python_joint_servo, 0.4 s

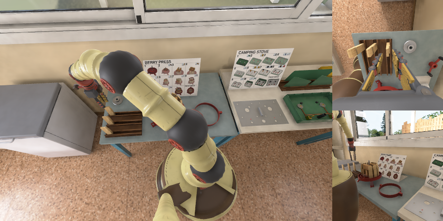R joints -32 32 24 69 0 54 140, 614 373 956, 0 0 -100, 95 -31 0, 32. Torso joints 234. Base. Camera 38 171 1706, 44 -18 -88, -38 -93 0
arm.servo_j([-0.567, 0.557, 0.425, 1.212, 0.004, 0.946, 2.452])
arm.gripper.move(0.032)
torso.move(0.234)
base.move(0.000, 0.000, 0.000)

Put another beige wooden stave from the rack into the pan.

arm.servo_j([-0.566, 0.588, 0.453, 1.214, 0.001, 0.878, 2.452])
arm.gripper.move(0.000)
